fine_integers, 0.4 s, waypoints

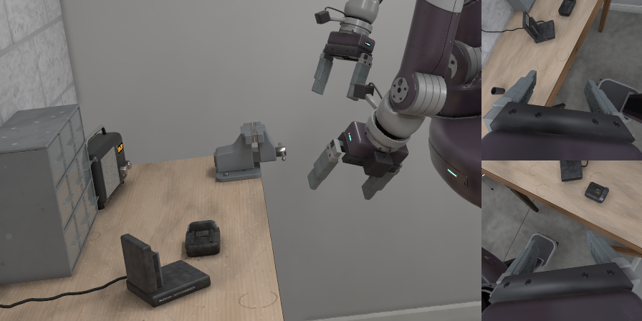R 296 -284 331, 41 28 -87, 60 -80 3, 94. L 348 131 265, 49 -48 -73, -87 -30 -38, 94. Camera 496 1381 699, 1 -96 -29, -99 2 -11
29576,-28422,33069,-27604,-9330,-7431,9400,34763,13068,26548,22139,-18140,11240,9400

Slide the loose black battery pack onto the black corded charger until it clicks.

40199,-27978,23128,-26780,-4494,-9346,9400,34892,12930,26548,22144,-18144,11227,9400
